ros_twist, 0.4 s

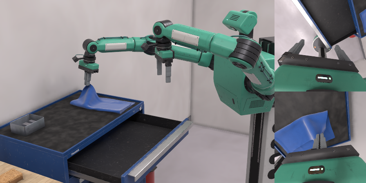R 842 -297 1079, 16 -3 -99, 59 -80 12, 3. L 552 172 1225, 0 0 -100, 0 -100 0, 110. Camera 1049 1663 1702, -23 -92 -33, -97 25 -3

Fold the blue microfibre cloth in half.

right_twist: {linear: {x: 0.000, y: -0.025, z: -0.009}, angular: {x: 0.01, y: 0.04, z: 0.17}}
right_gripper: {position: 0.005}
left_twist: {linear: {x: 0.000, y: -0.001, z: 0.000}, angular: {x: 0.00, y: 0.00, z: 0.00}}
left_gripper: {position: 0.110}
